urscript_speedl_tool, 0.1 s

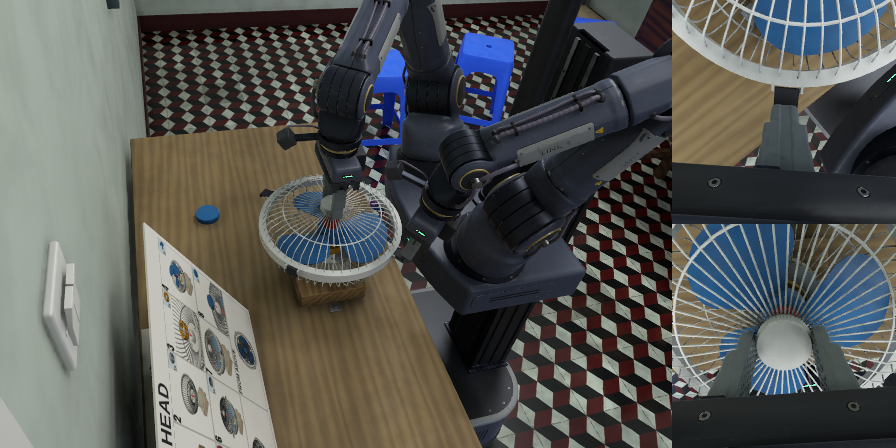R 52 672 740, 0 100 0, -27 0 96, 43. L 188 702 664, -18 98 10, 49 0 87, 0. Base. Camera 1678, 6 70 71, 100 -9 0

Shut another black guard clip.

speedl(in_tool([0.000, 0.000, 0.000, 0.00, 0.00, 0.00]), a=5) # right
rq_move(203) # right
speedl(in_tool([-0.003, -0.001, 0.014, 0.00, 0.00, 0.00]), a=5) # left
rq_move(255) # left
set_base([0.000, 0.000, 0.00])
